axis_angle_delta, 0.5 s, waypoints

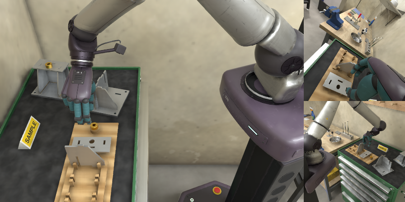R 513 -172 147, 3 1 -100, 45 89 2, 37, tips 15 21 124, 24 73 126, 6 73 125, -10 40 66, -21 39 60. Base. Camera 540 406 720, -26 -68 -69, -94 35 0

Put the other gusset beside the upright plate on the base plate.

position: 3.4 7.7 -1.9; rotation: -0.18 0.24 0.96 6.1; gripper: 3.8; thumb: 0.0 0.0 0.0; index: 0.0 0.0 0.0; middle: 0.0 0.0 0.0; ring: 0.0 0.1 -0.1; little: 0.1 0.0 -0.1
base: 0.0 0.0 0.0
